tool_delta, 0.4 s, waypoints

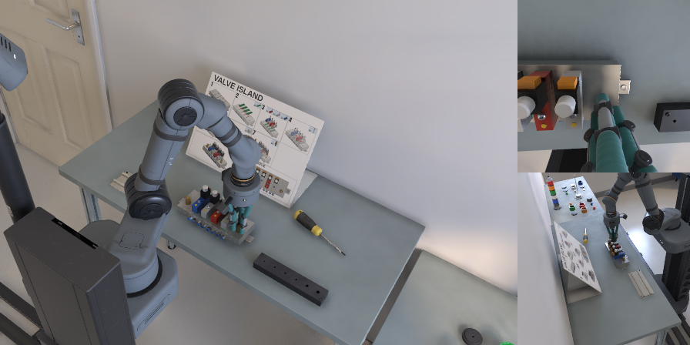R 28 1174 981, 0 100 0, 98 0 17, 14. Base. Camera 2087, 5 69 72, 100 -7 0

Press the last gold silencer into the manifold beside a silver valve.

R500500505500500500486 B500500500
